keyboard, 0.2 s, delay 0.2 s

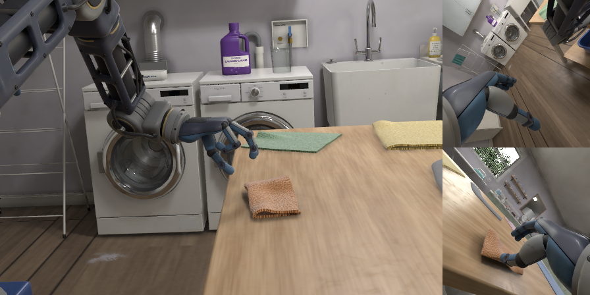R 18 252 1012, 56 82 -15, 78 -58 -24, 40, tips 13 13 104, 20 66 105, 5 65 105, -9 34 55. L -370 103 961, 0 100 0, -7 0 -100, 81, tips 13 10 103, 18 -89 104, 3 -89 105, -11 -90 102. Camera 318, -1 22 98, 100 6 0

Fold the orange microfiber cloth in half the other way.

R> d1 r5 s3 i3 e7 j3
